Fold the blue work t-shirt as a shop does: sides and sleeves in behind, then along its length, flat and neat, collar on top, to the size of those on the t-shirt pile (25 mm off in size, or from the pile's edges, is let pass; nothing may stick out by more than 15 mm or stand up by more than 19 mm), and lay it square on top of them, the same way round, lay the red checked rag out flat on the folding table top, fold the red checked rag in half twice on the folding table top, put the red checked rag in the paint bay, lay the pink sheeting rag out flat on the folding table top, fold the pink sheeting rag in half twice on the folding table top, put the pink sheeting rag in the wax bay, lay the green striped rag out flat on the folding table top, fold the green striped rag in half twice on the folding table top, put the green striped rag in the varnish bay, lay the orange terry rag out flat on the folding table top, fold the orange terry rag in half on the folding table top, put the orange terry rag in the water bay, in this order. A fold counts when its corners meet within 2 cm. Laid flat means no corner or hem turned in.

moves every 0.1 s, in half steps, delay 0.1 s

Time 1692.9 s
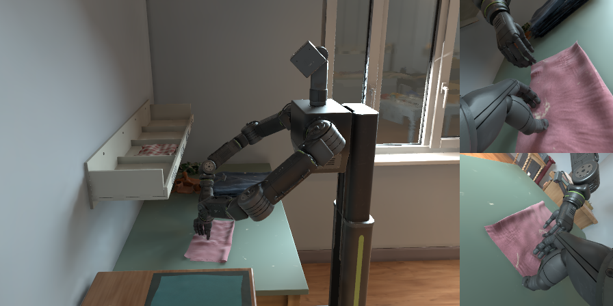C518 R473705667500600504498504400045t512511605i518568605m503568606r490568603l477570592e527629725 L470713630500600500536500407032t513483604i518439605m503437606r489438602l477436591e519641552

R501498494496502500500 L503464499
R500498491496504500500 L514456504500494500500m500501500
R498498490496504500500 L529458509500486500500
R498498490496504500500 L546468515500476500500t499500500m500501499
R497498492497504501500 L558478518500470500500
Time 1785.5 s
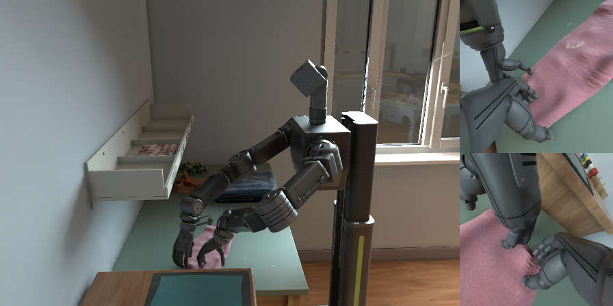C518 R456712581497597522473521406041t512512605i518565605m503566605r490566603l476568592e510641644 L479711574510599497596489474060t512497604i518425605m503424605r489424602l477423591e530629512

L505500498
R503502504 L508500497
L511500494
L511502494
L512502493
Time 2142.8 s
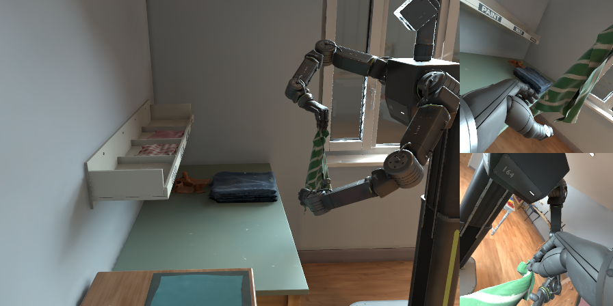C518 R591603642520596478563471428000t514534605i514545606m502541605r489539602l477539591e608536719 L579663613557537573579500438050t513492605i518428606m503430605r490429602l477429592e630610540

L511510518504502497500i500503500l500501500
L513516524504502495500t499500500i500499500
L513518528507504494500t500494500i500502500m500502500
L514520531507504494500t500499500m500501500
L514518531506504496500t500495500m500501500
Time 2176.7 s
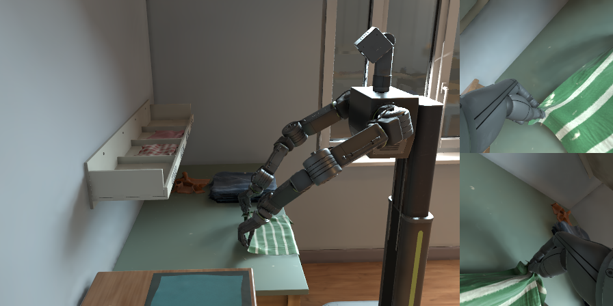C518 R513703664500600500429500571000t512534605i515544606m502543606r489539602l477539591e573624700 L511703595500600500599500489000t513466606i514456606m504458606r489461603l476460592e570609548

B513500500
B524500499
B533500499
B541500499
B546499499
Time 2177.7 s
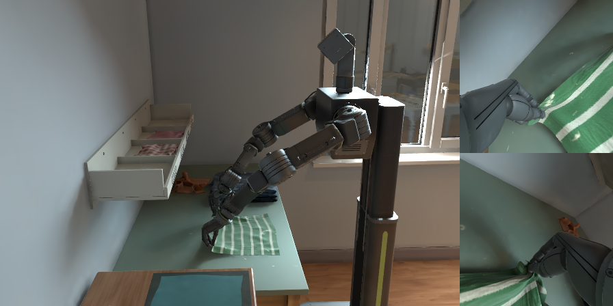C518 R472703665500600500430500571000t512534605i515544606m502543606r489539602l477539591e535624701 L471703596500600500599500488000t513466606i514456606m504458606r489461603l476460592e532609549

B526500499
B515500499
hold
hold
hold
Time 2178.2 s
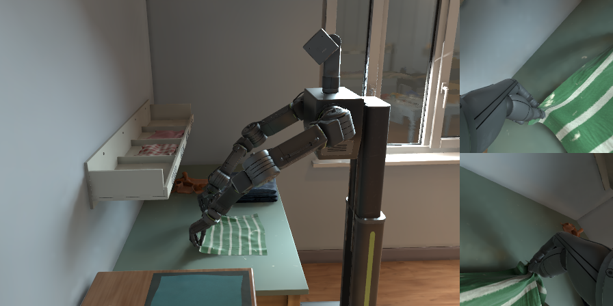C518 R468703666500600500430500571000t512534605i515544606m502543606r489539602l477539591e528624701 L466703597500600500599500488000t513466606i514456606m504458606r489461603l476460592e524609549

hold
hold
hold
hold
hold
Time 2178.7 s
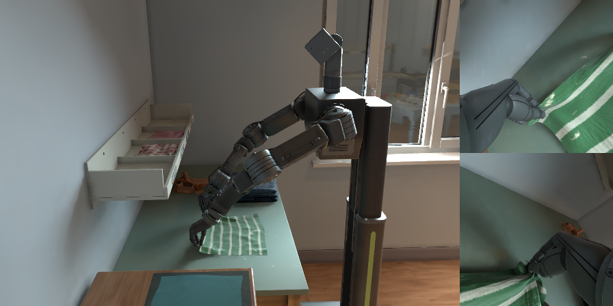C518 R467703666500600500430500571000t512534605i515544606m502543606r489539602l477539591e528624701 L465703597500600500599500488000t513466606i514456606m504458606r489461603l476460592e524609549

hold
hold
R498500499500502500500 L498500499
R496500498500504500500 L496500500
R495500497500508500500 L492502498501500498500
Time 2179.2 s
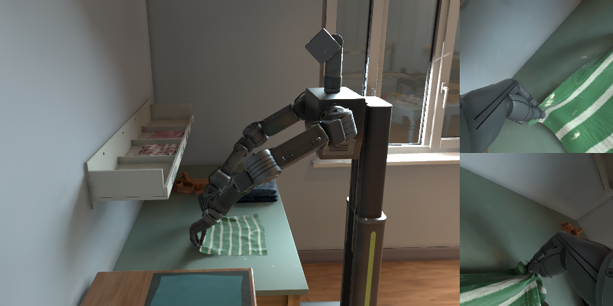C518 R467703666500600500431500572000t512534605i515544606m502543606r489539602l477539591e528624700 L465703597500600500599500488000t513466606i514456606m504458606r489461603l476460592e524609549

R493502497500510500500 L488502497499498497500
R488506497500514500500 L485506495499498497500
R487508494500518500500 L482508496499498497500
R491514496500524500500 L484512497500498496500
R497518496499526502500 L488516497
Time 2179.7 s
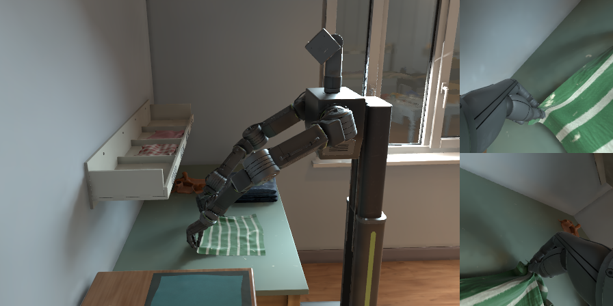C518 R464705664501600500440500580000t512534605i515544606m502543606r489539602l477539591e527626694 L461705596503600500599497489000t513466606i514456606m504458606r489461603l476460592e523610552

R503522499499526502500 L496516500500500496500
R506522501499522502500 L502518501
R508520502500516500500 L505514503499500497500
R509516500500512500500 L506512501
R509512500 L506508501
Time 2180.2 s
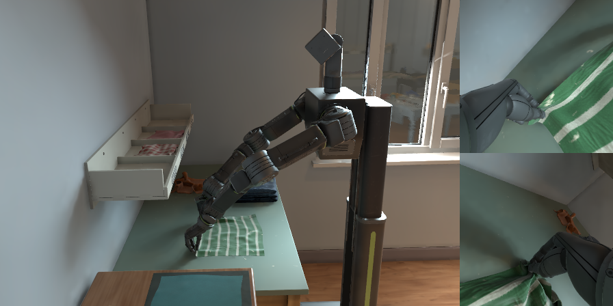C518 R465709664500600499451501587000t512534605i515544606m502543606r489539602l477539591e529629686 L461709596505600499599495489000t513466606i514456606m504458606r489461603l476460592e523612555

R510508498500506500500 L506506501
L504504500
L504502500
hold
hold
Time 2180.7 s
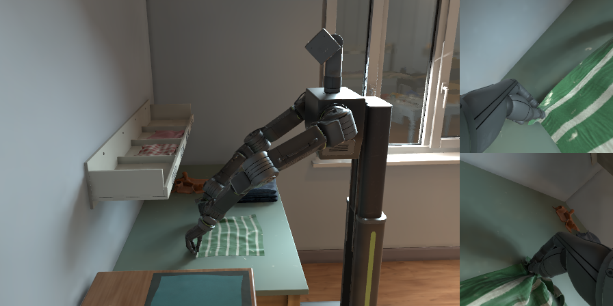C518 R466710664500600500453501588000t512534605i515544606m502543606r489539602l477539591e529629685 L462710596505600499599495489000t513466606i514456606m504458606r489461603l476460592e523613555

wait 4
R503498504t503519492i502488496m502495497r500501500l499502501
R502498505t502506497i502498499m501504499r500507500l498508501
R500498509t501490500i502512501m501513500r499520501l498517501
R499496513t500483500i500517500m500517500r500522501l500521500
R499492517t500482500i500517498m500514500r500515500l501513500
R498488519t500489500i500510499r501506499l501506499
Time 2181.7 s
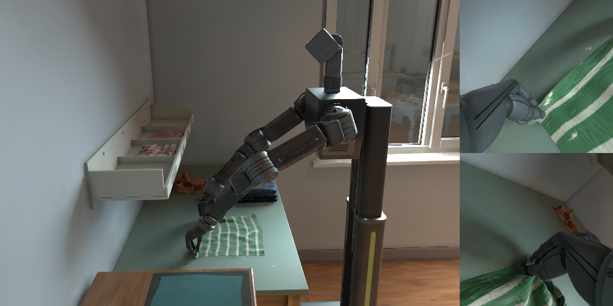C518 R466710665500600500453501588019t513524605i517555606m503557606r489558603l475558593e529629686 L462710596505600499599495489000t513466606i514456606m504458606r489461603l476460592e523613555

R499486517t500496500m500502500l501503499
R500488515
R500490513i500499500
R500492509t500501500
hold
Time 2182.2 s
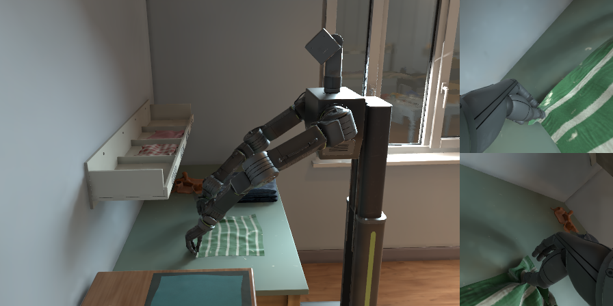C518 R465708669500600499453501588031t513517605i517561606m503561606r489561602l477562592e528628690 L462710596505600499599495489000t513466606i514456606m504458606r490461603l476460592e523613555

hold
hold
hold
R504496502500496500500
R505492504500492500500
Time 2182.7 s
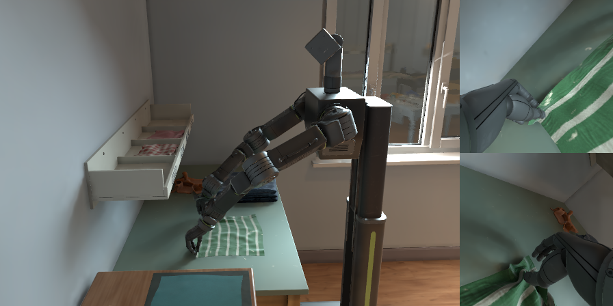C518 R465708669500600499453501588030t513518605i517560605m503561606r489561602l477562592e528628690 L462710596505600499599495489000t513466606i514456606m504458606r489461603l476460592e523613555

R504486506500486500500
R503482508502480501500
R503476508501472503500e497482545
R504474511499468502500
R505472513500464500500
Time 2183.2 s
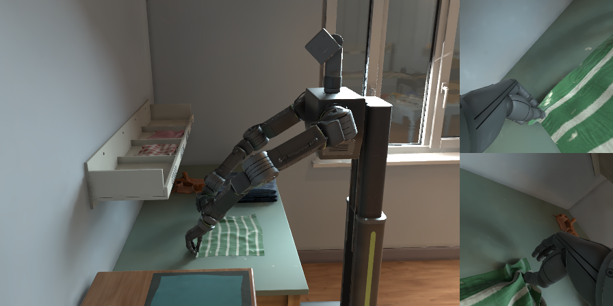C518 R465704670499600500440499580030t513518605i517560605m503561606r489561602l477562592e528625698 L462710596505600499599495489000t513466606i514456606m504458606r489461603l476460592e523613555

R507472514500464500500
R506472516500464500500
R506474516500464500500
R508474517501464498500
R509474518499462497500
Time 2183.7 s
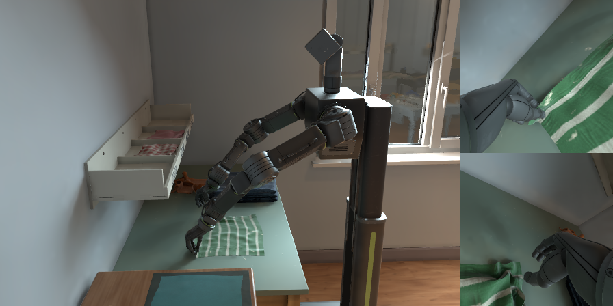C518 R466699674500600501420499560030t513518605i517560605m503561606r489561602l477562592e529621710 L462710596505600499599495489000t513466606i514456606m504458606r489461603l476460592e523613555

R510472520498462499500e509470553
R513474524498464499500
R515476525499464497500
R519476526500464496500
R519476525498464495500
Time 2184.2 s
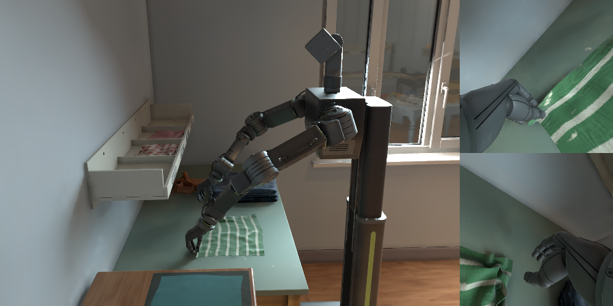C518 R468694678501600500408501539030t513518605i517560605m503561606r489561602l477562592e532615722 L462710596505600499599495489000t513466606i514456606m504458606r489461603l476460592e523613555

R519474525498464495500
R521476525499464493500
R523478526499464493500
R525478527499464493500
R527478528500464491500
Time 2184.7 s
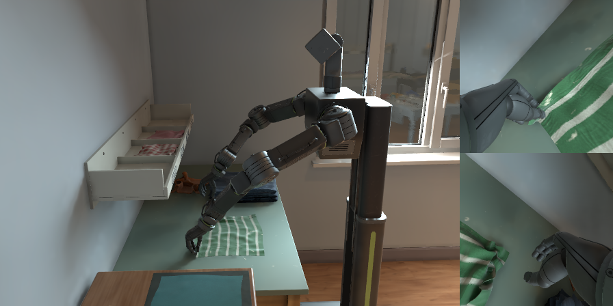C518 R472690684505600500401505514030t513518605i517560605m503561606r489561602l477563592e537609732 L462710596505600499599495489000t513466606i514456606m504458606r490461603l476460592e523613555

R531480528498464490500e520464538
R531480528498466490500
R529482527498468490500
R527482523500472491500
R520486518501478494500
